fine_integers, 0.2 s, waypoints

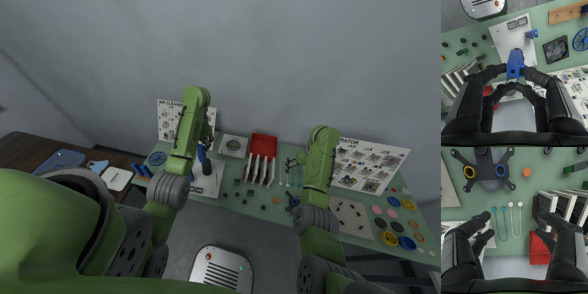R 579 -246 210, 0 0 -100, 0 100 0, 78, tips 18 -47 146, 18 47 147, -18 47 147, -18 -47 147. L 519 224 327, 0 1 -100, 23 97 1, 14, tips 18 12 146, 18 -18 146, -18 -5 145, -18 5 145. Base. Head 16 52. Camera 107 21 885, 59 17 -79, 27 -96 0
57875,-24646,20978,1,-31399,7,7801,1842,-4736,14627,1842,4665,14686,-1842,4664,14686,-1842,-4668,14684,51937,22395,32704,-3681,-31189,-114,1365,1796,1208,14575,1842,-1757,14608,-1842,-472,14528,-1842,497,14506,0,0,0,2774,9013

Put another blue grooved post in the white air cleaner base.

57850,-24644,20962,-1,-31401,-1,7832,1842,-4741,14623,1842,4703,14644,-1842,4703,14644,-1842,-4706,14643,51644,17327,32879,-147,-31427,29,55,1806,-916,13461,1842,1419,12974,-1842,2287,12697,-1842,-2196,12814,-1,6,0,2746,9013
